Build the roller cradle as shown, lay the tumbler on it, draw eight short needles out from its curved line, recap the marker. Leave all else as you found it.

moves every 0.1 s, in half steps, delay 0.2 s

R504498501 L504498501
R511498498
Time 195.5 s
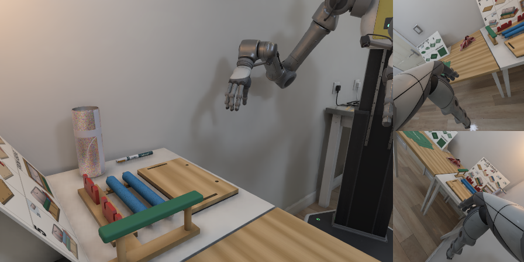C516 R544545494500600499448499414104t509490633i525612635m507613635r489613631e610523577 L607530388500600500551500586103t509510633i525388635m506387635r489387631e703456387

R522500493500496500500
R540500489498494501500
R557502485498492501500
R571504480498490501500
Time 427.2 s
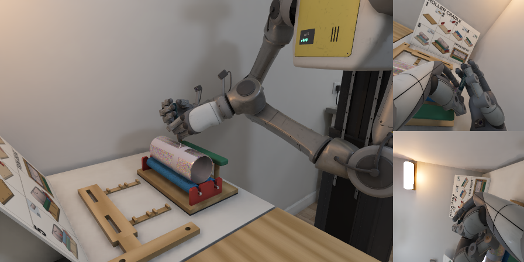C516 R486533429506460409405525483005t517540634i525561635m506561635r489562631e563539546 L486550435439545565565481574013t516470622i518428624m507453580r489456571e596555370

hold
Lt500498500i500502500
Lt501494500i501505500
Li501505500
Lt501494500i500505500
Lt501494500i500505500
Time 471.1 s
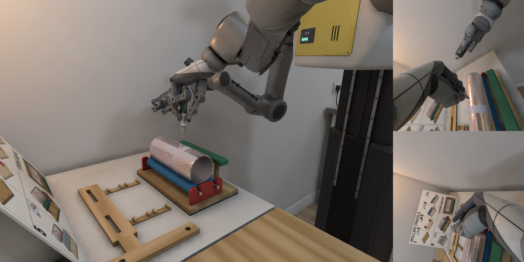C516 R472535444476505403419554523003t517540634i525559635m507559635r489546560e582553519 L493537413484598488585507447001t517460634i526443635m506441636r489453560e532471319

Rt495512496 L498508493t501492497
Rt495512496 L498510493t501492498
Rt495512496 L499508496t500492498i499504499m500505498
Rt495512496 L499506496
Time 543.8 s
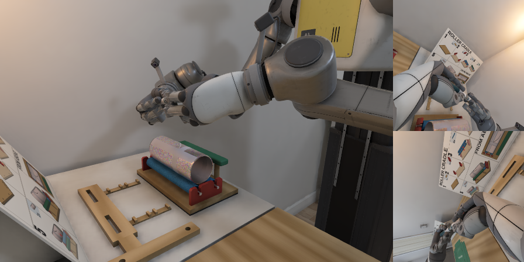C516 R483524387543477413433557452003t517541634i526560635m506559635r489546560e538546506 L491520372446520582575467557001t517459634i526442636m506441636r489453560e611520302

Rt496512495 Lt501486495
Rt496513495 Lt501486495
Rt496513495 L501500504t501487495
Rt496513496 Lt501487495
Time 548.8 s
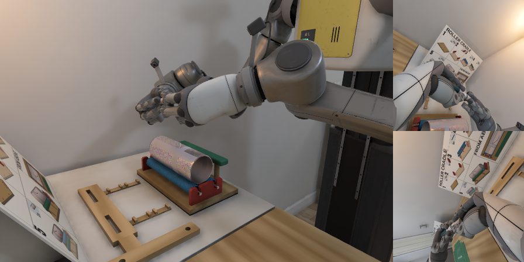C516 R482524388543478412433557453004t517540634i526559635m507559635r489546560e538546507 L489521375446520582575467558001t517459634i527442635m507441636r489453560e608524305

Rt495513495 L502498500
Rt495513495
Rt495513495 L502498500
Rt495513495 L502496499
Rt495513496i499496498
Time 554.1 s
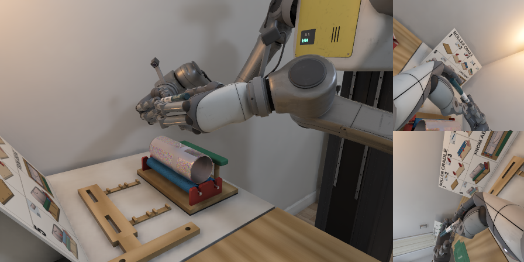C516 R482524388543478412433557453004t517540634i526560635m506559635r489546560e538546507 L491521372438505578572463559056t513485634i526413635m507413635r489456571e618533314

R503498505497502497500t496509497 L513502499517490506500m500499500
R504496507495502497500t496509497 L514500503517490506500
R506496508495502497500t496509497 L513500505515488508500
R504498507493502496500t496509497m500495498 L510500509515488508500
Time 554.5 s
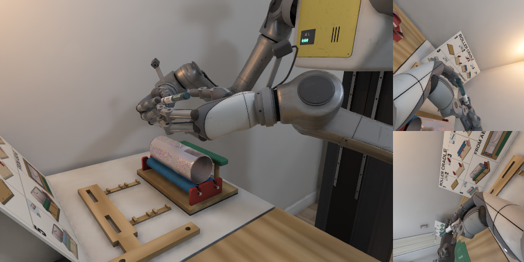C516 R482524388542476412433557453004t517540634i526560635m506559635r489546560e538546507 L493521370433493574569459559064t512489634i526409635m507409635r489456571e624540325

R505498505493502496500t496509497 L510500511517490506500e515528563
R505498505493502496500t496509497 L507500512517490506500
R506498508493502496500t496509497 L505500514517490506500
R506500508495502497500t496509497 L507500514517490506500
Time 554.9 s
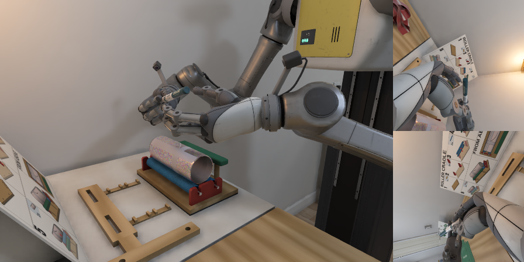C516 R483523389540471413434556451004t517540634i526560635m506559635r489546560e541547507 L495521371428481566567455559065t512490634i526409635m507408635r489456571e629547339

R506498508495502497500t496510496m500494497 L507500514515490508500
R506496508493502494500t496510496 L505500514515490508500
R504498507493502494500t496510496 L503498513515492506500
R505500505495502497500t496510497 L505498512515492506500
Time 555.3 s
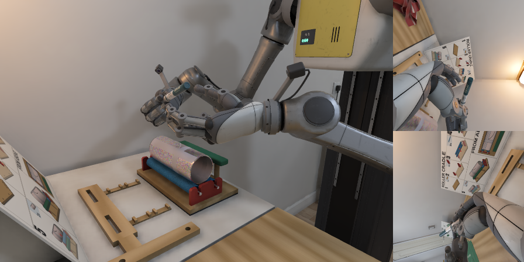C516 R484523391538466414435556449004t517540634i526560635m507559635r489546560e544548507 L496521374424470558564451559065t512490634i526409635m507408635r489456571e632552356

R503498503496502499500t496510497 L504498509511494505500
R503498503t496510497 L502500507508496502500
R504498501498500500500t496510496
Rt496510496 L502498500
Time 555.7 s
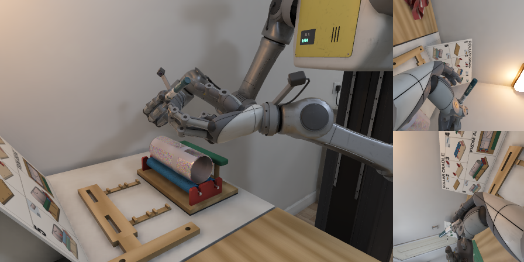C516 R484523392535461415435556448004t517540634i526560635m507559635r489546560e547549507 L496520376422461550563447557065t512490634i526409635m507408635r489456571e633554370

Rt496510497
Rt496510497
Rt496510497
Rt496510497
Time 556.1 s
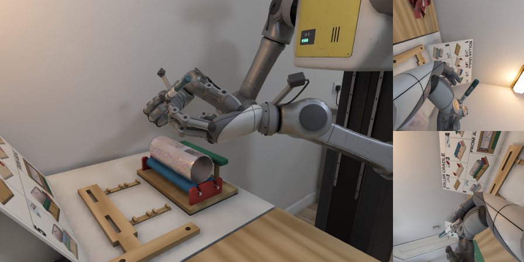C516 R484523392535460415435555448004t517540634i526560635m507559635r489546560e547550507 L496521376422460549563446557065t512490634i526409635m507408635r489456571e633555372

Rt496510497
R502498499t496510497 L502498499
Rt496510496
Rt496510496
Rt496510497
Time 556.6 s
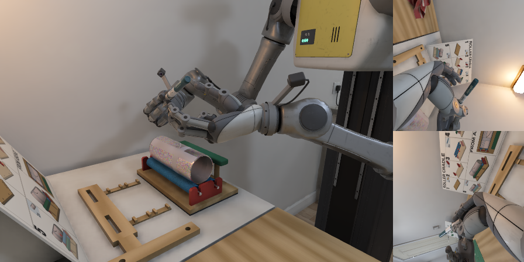C516 R484523392535461415435555448004t517540634i526560635m507559635r489546560e547550507 L496520376422460549563446557065t512490634i526409635m507408635r489456571e633554372

Rt496510497
Rt496510497 Li500499500
Rt496510497 Lt499504500i498495501m499509497
Rt496510497 Lt498511501i495488501m498528484
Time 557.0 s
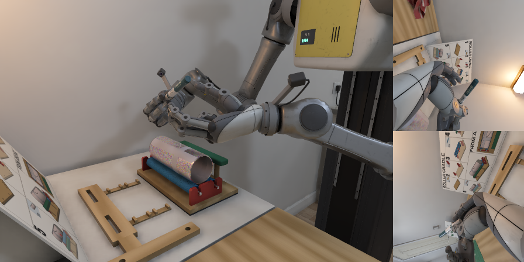C516 R484523392535461415435555448004t517540634i526560635m507559635r489546560e547550507 L496520376422460549563446557065t512490634i526409635m507408635r489456571e633554372

Rt496510497 Lt497517500i493485500m499538464
Rt496510496 Lt498515498i493486498m501532454
Rt496510496 Lt499509498m502515465
Rt496510497 Li498496499
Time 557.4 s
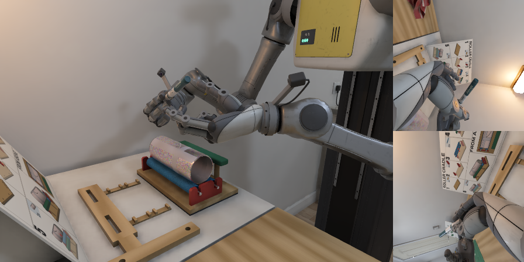C516 R484523392535461415435555448004t517540634i526560635m507559635r489546560e547550507 L496520376422460549563446557068t510501635i521396636m505438617r489456571e633554372

Rt496510497 Lm500501494
Rt496510497
Rt496510497
Rt496510497 Lt501495501i500503501
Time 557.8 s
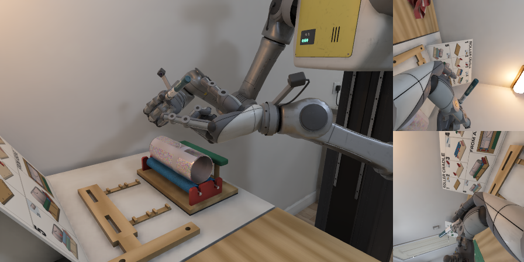C516 R484523392535461415435555448004t517540634i526560635m507559635r489546560e547550507 L496520376422460549563446557073t509510633i517387634m507453581r489456571e633554372

Rt496510497 L500498502t501492501i499506501
Rt496510496 L497496505t502489501i500509501
Rt496510496 L492494506t502490500i500510500
Rt496510497 L492492508t502491499i500510500
Rt496510497 L492492508t502491496i500510498
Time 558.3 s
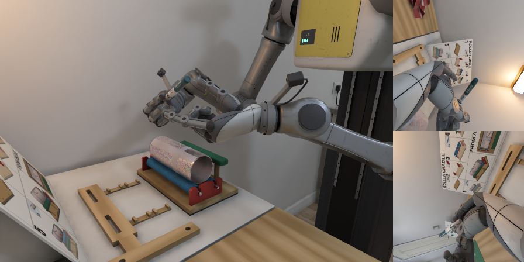C516 R484523392535461415435555448004t517540634i526560635m507559635r489546560e547550507 L496520376422460549563446557058t510500634i516396636m506453581r489456571e633555372

Rt496510497 L492492506t502491493i500510494
Rt496510497 L492492506t503490490i500510491
Rt496510497 L492492506t502490492i500509491
Rt496510497 L492492506t502490495i500509494
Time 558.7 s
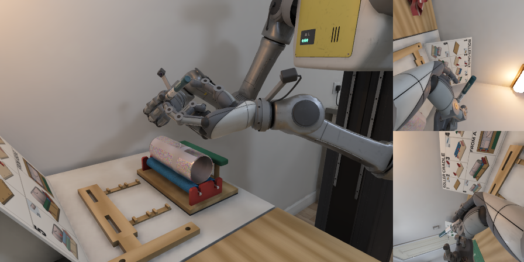C516 R484523392535461415435555448004t517540634i526560635m507559635r489546560e547550507 L493519378422460549563446557038t513487629i516411631m506453581r489456571e630555373

Rt496510496 L490492508t502492498i501509497
Rt496510496 L490492508i501510499
Rt496510497 L492492506i501505500
Rt496510497 L497494505t500498500i500504500
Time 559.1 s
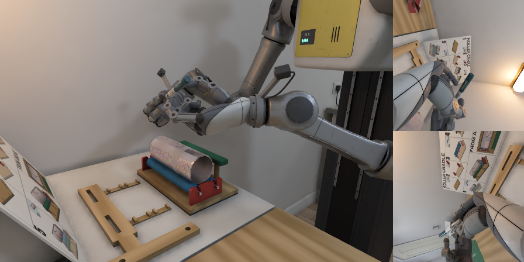C516 R484523392535461415435555448004t517540634i526560635m507559635r489546560e547550507 L491517379422460549563446557021t515475622i517423623m506453581r489456571e627556374

Rt496510497 L499496504t500496500i500502500
Rt496510497 Lt499502500i500504499m500500499
Rt496510497 Lt500501500i500501500m500499500
Rt496510497 Lt500500501
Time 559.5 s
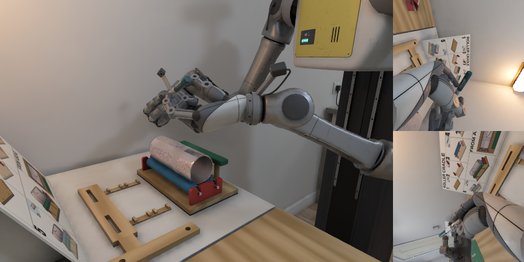C516 R484523392535460415435555448004t517540634i526560635m507559635r489546560e547550507 L489516380422460549563447557015t516472622i518428624m506453580r489456571e625556375

Rt496510496 Lt500495499i500502499m500499500
Rt496510496 Lt501493499i501506498m500500497r500500497
Rt496510497 Lt500498500i500499500m500500501r500500501
Rt496510497 Li500498501
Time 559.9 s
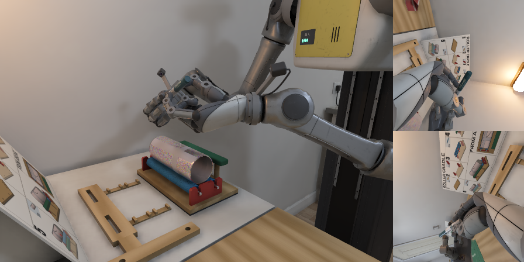C516 R484523392535461415435555448004t517540634i526560635m507559635r489546560e547550507 L489516380422460549563446557014t516471622i518429623m506453579r489456571e625556375

Rt496510497 Lm500500502
Rt496510497
Rt496510497 Lt501497500i500502500
Rt496510497 Lt501495500i500505500
Rt496510496 Lt501495500
Rt496510496 Lt501495500i501505500
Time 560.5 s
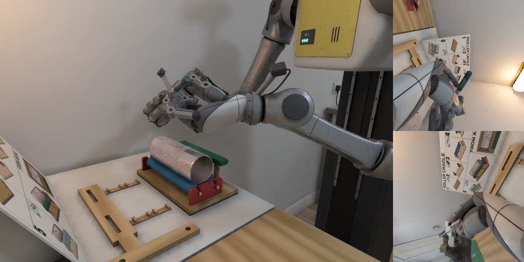C516 R484523392535461415435555448004t517540634i526560635m507559635r489546560e547550507 L489516380422460549563446557012t516470622i518429624m507453580r489456572e625556375

Rt496510497 Lt501495500i501505500
Rt496510497 Lt501495500i501505500
Rt496510497 Lt501495500i500505500
Rt496510497 Lt500498499i500502499r500500499
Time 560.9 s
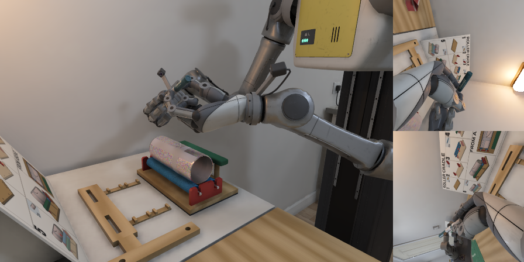C516 R484523392535461415435555448004t517540634i526560635m507559635r489546560e547550507 L489516380422460549563446557003t517463622i519434624m507453580r489456572e625556375

Rt496510497 Lt500496498i500505497m500500498r500500497
Rt496510497 Lt500496498m500500496
Rt496510496 Lt501495498i501506497r500500497
Rt496510496 Lt500495499i501505498m500500497r500500497
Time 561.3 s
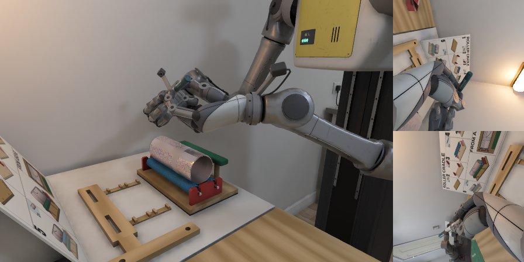C516 R484523392535460415435555447004t517540634i526560635m507559635r489546560e547550507 L489516380422460549563446557001t518461622i519436624m507453580r489456571e625556375

Rt496510497 Lm500500497r500500497
Rt496510497 Lm500500497r500500497
Rt496510497 Lt500495498m500500497r500500497
Rt497506498i500498499m500496498 Lt500495498m500500497r500499497
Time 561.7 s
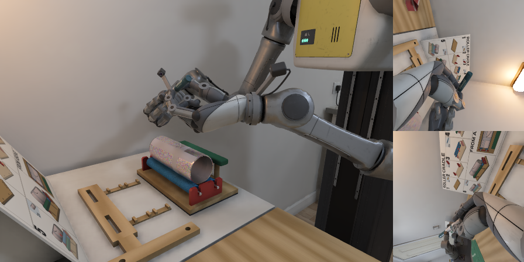C516 R484523392535461415435555447004t517540634i526560635m507559635r489546560e547550507 L489516380422460549563446557000t518461622i519436624m507453575r489456566e625556375

Rt500501500i500499500m500499500
Rt500499500i500501500m500501500 Lt500495499m500499498r500499498
hold
Rt500499500i500501500m500501500
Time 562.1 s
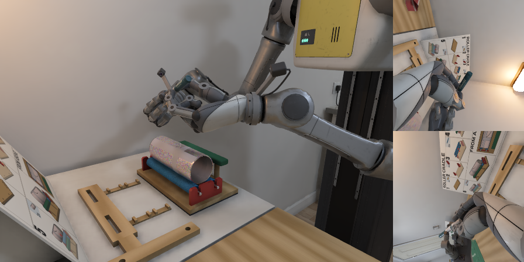C516 R484522392535460415435555447005t517539634i526560635m507560636r489546560e547550507 L489516380422460549563446557000t518461622i519436624m507453571r489455563e625556375

Ri500501500m500501500
Rt500498500i500502500m500502500
Rt499495500i500506500m500506500r500499502
Rt499494499m500508499r500498505
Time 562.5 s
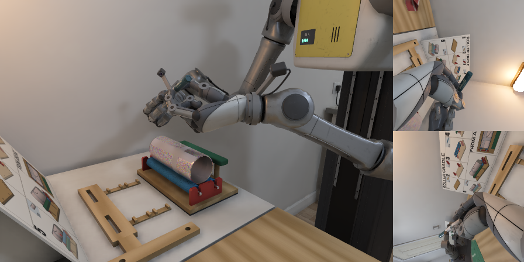C516 R484523392535460415435555448007t516538634i526562635m507561636r489546560e547550507 L489516380422460549563447557001t518461622i519436624m507452570r489455562e625556375

Rt499497500m500505500r500499506
Rm500501500r500499506
Rr500499506
Rt500497500i499504500m500503500
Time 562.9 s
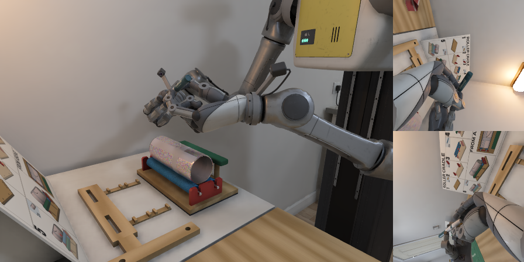C516 R484523392535460415435555448019t516533634i526567635m507569635r489545565e547550507 L489516380422460549563446557001t518461623i519436624m507452570r489455562e625556375

Rt499496500i499505500m500505500
Rm500504500r500500501 Lt500495498r500499500
Ri500502500
Rt500498500i500502500m500502500
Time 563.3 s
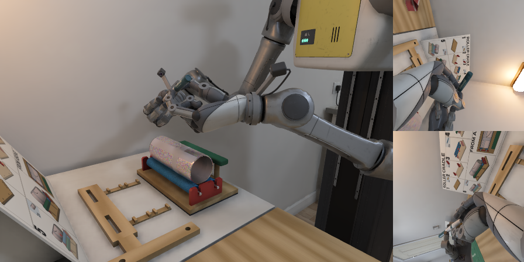C516 R484523392535460415435555448024t515530634i525571635m507571635r489544571e547550507 L489516380422460549563446557001t518461623i519436624m507452570r489455562e625556375

Rt499496500i500504500m500504500
Lt500495498
Lt500495498
Lt500495498
